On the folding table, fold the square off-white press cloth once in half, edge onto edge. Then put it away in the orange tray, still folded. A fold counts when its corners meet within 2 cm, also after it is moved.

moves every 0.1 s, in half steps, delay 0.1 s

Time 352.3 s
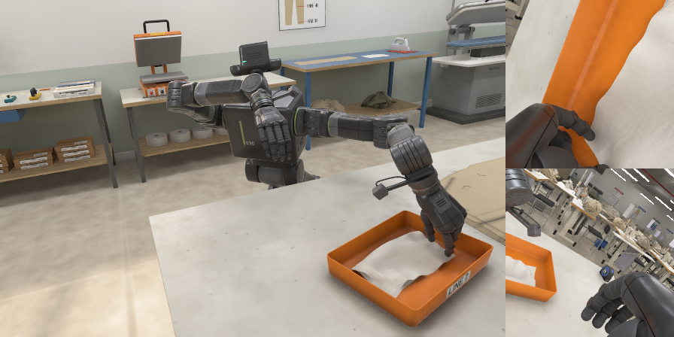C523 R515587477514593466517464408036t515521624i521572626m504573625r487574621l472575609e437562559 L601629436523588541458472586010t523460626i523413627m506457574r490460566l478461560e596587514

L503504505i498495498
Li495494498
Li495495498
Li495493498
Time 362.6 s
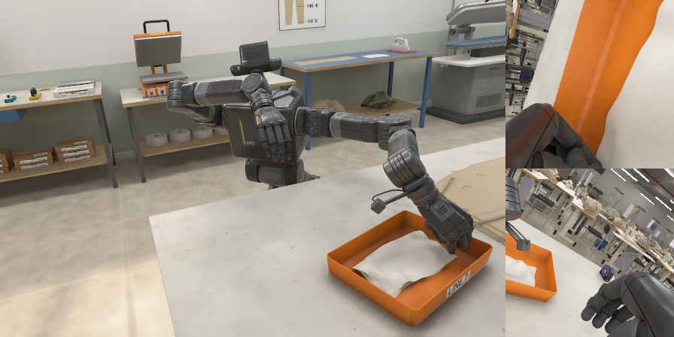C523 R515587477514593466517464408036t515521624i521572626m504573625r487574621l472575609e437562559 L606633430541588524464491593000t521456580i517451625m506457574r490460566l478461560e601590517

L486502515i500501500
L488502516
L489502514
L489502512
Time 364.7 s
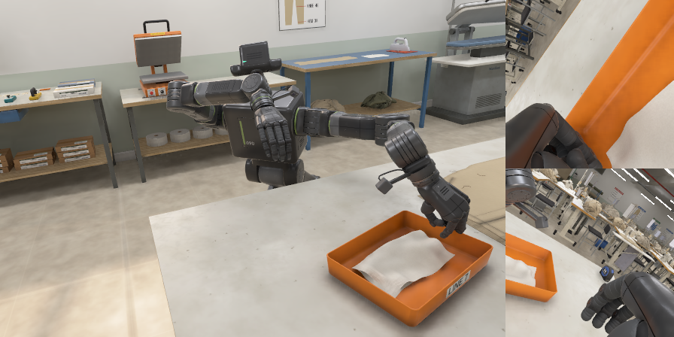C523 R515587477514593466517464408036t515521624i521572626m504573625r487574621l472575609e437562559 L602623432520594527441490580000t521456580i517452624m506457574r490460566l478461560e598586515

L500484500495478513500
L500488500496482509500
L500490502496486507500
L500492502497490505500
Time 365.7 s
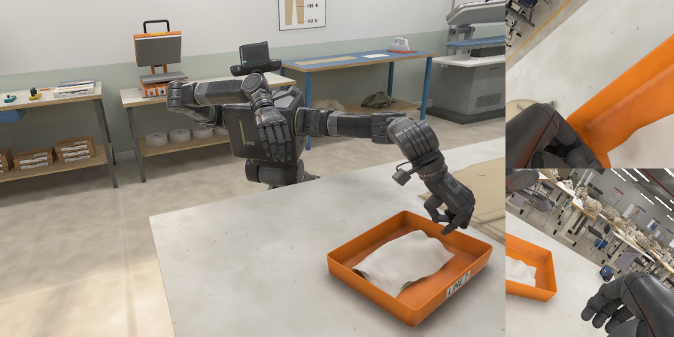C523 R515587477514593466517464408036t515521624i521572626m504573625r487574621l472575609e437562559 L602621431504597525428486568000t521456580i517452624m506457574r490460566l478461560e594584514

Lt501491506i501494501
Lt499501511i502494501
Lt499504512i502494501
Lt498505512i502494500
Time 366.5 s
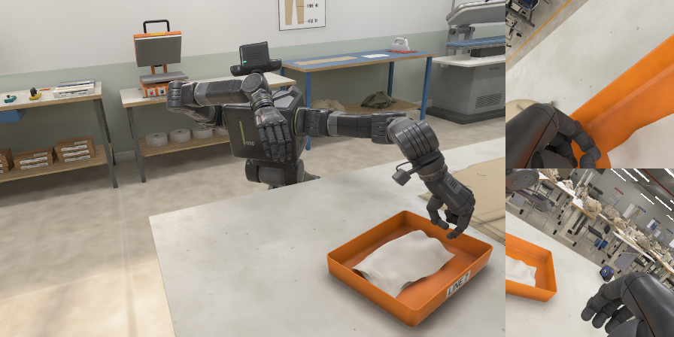C523 R515587477514593466517464408036t515521624i521572626m504573625r487574621l472575609e437562559 L602621431504597525428486568000t519453605i521437626m506457574r490460566l478461560e594584514

Lt498509509
Lt498509508
Lt499500505i500496500
Lt499494504
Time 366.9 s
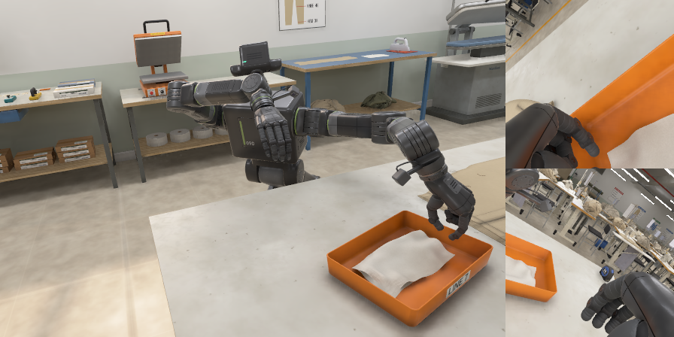C523 R515587477514593466517464408036t515521624i521572626m504573625r487574621l472575609e437562559 L602621431504597525428486568004t517464617i521433626m506457574r490460566l478461560e594584514

Lt499495504
Lt499500504
Lt499503503
hold
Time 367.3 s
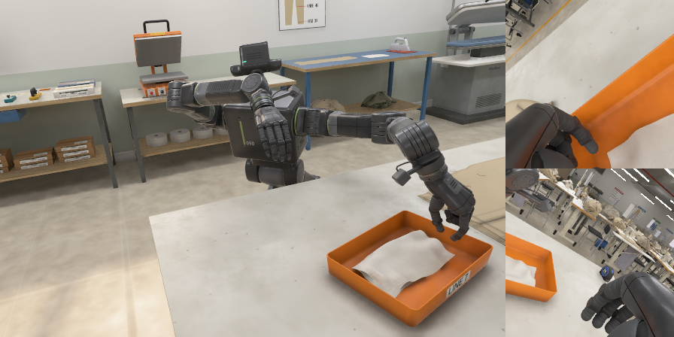C523 R515587477514593466517464408036t515521624i521572626m504573625r487574621l472575609e437562559 L602621431504597525428486568003t516461623i521429626m506457574r490460566l478461560e594584514

hold
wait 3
L499500504500500492500
L499504506500498482500
L499508506500498473500
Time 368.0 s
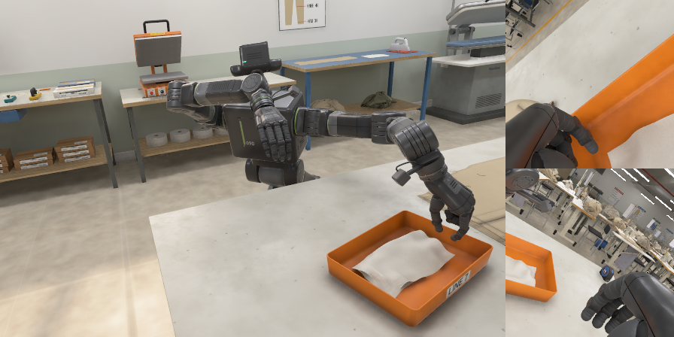C523 R515587477514593466517464408036t515521624i521572626m504573625r487574621l472575609e437562559 L602621431508597525428489568005t515463625i521429626m506457574r490460566l478461560e594584514

L498510508500498469500
L498512508499498469500
L500512508498498471500
L501514506500498473500
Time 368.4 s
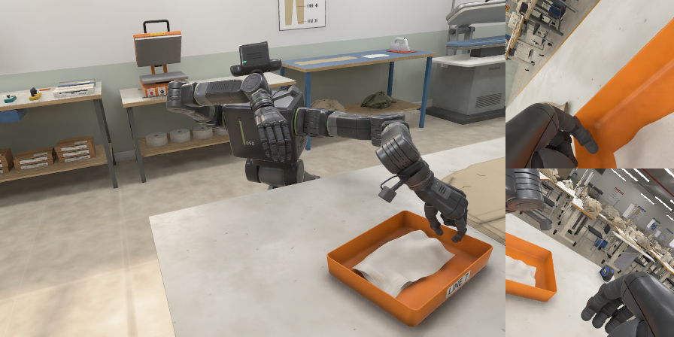C523 R515587477514593466517464408036t515521624i521572626m504573625r487574621l472575609e437562559 L603623432525594525426502567005t515463625i521429626m506457574r490460566l478461560e594585513

L501518506501498478500
L499522504501500486500
L499524504499500494500
L499522504497500495500
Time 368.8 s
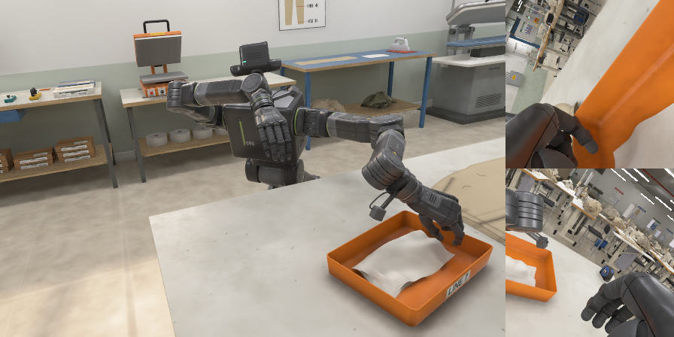C523 R515587477514593466517464408036t515521624i521572626m504573625r487574621l472575609e437562559 L604628433540588525427514567005t515463625i521429626m506457574r490460566l478461560e593588512

L499518504495500495500
L499512504498500498500
L499508504502500502500
L500504502505500507500
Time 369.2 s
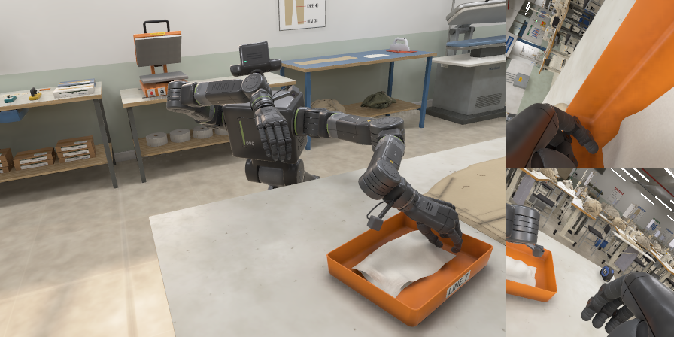C523 R515587477514593466517464408036t515521624i521572626m504573625r487574621l472575609e437562559 L604632433542588524427517566005t515463625i521429626m506457574r490460566l478461560e594590513

L500502502507500508500
L500502502505500505500
Lt501501500
Lt502503500
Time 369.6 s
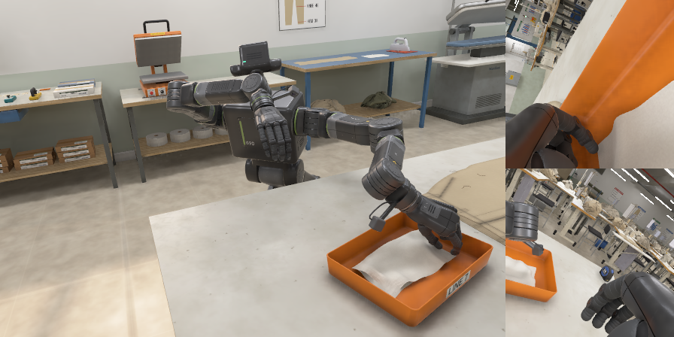C523 R515587477514593466516464408036t515521624i521572626m504573625r487574621l472575609e437562559 L603633433538588527426512567004t514462624i521429626m506457574r490460566l478461560e593590512

Lt503503500
Lt505502500
Lt506501500
L499498504498500500500t507500500
L497498503491502492500t507498501
L495498505486508487500t506497501e518496510
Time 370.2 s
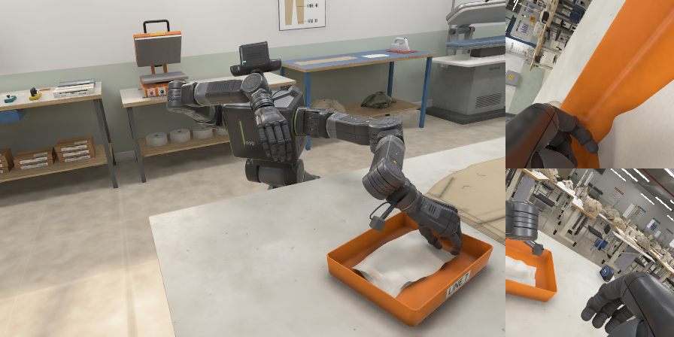C523 R515587477514593466517464408036t515521624i521572626m504573625r487574621l472575609e437562559 L604633433538589527426512567005t516463623i521429626m506457574r490460566l478461560e593590512

L495500505490520490500t504497501
L499502504498528498500t502499501
L502502500509522508500t499503501
L502502498514510511500t497507501
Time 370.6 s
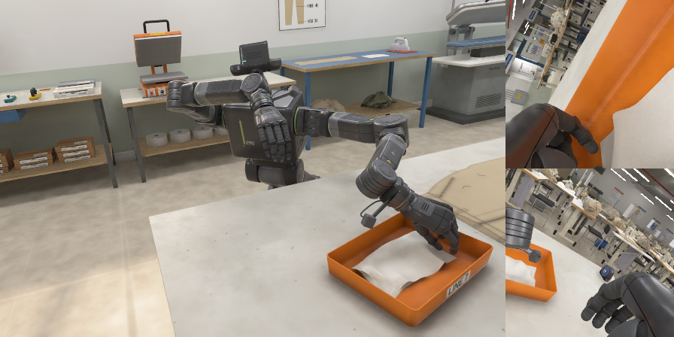C523 R515587477514593466516464408036t515521624i521572626m504573625r487574621l472575609e437562559 L603633433546587517436519574001t518459624i521429626m506457574r490460566l478461560e598589515

L502502500514504511500t495510500
L502502502510502508500t495511500
Lt497511500
Lt500502500i501500500
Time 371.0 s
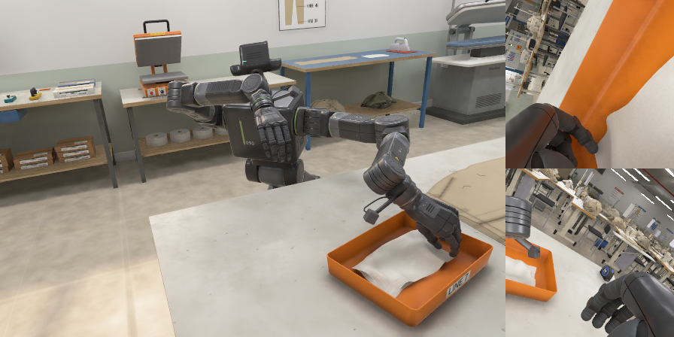C523 R515588477514593466517464408036t515521624i521572626m504573625r487574621l472575609e437562559 L603633432540589522439508579009t513467624i520429626m506457574r490460566l478461560e598589515

L501500504502500500500t502495500i502500499
Lt503493500
hold
hold
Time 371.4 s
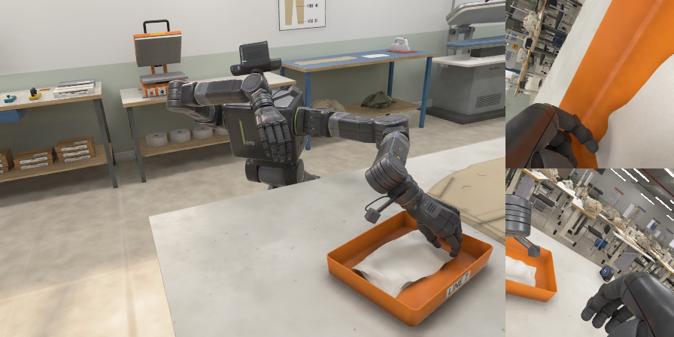C523 R515587477514593466517464408036t515521624i521572626m504573625r487574621l472575609e437562559 L603633432540589523439507579009t514466624i522429625m506457574r490460566l478461560e598589515

Li500501501
Li499506501
L499500504i500509499
Li501512497
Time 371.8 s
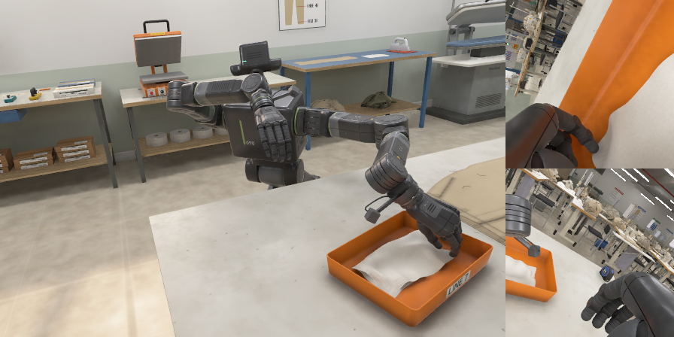C523 R515587477514593466517464408036t515521624i521572626m504573625r487574621l472575609e437562559 L603633432540589523439507579005t515464624i521432625m506457574r490460566l478461560e598589515

hold
Li501506498
Lt501499501i500505498
Lt502499501i500506498
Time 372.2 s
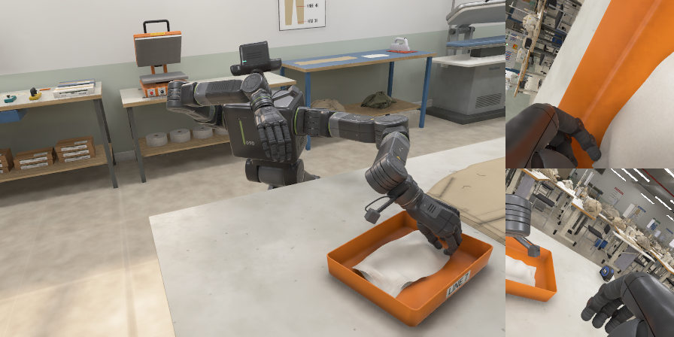C523 R515587477514593466516464408036t515521624i521572626m504573625r487574621l472575609e437562559 L603633432539589523439506579000t514463624i522441622m506457574r490460566l478461560e598589515

Lt503499501
hold
Lt504501500
Lt504502499
Lt504503499
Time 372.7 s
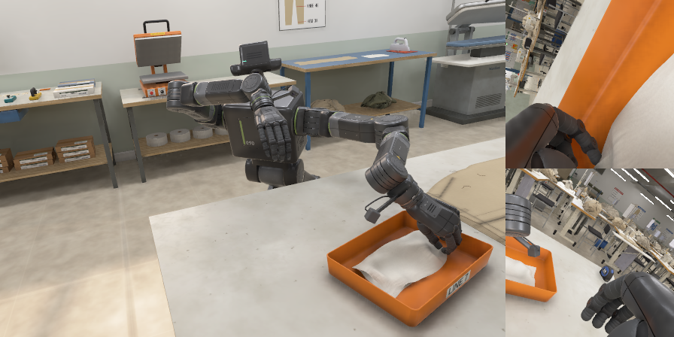C523 R515587477514593466516464408036t515521624i521572626m504573625r487574621l472575609e437562559 L603633432539589523439506579000t515463624i522446621m506457574r490460566l478461560e598589515

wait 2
Lt503502501
Lt502501502
Lt501499502
Lt501499502
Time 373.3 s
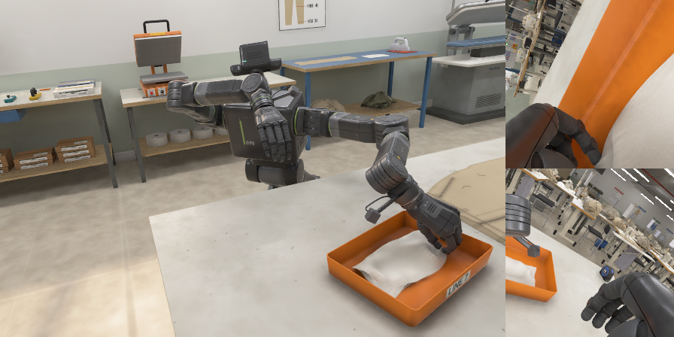C523 R515587477514593466517464408036t515521624i521572626m504573625r487574621l472575609e437562559 L603633432539589523439506579000t516464624i522446621m506457574r490460566l478461560e598589515

Lt501500501
Lt501501501
Lt501502500
Lt500500499i498508497
Lt501495498i498511494
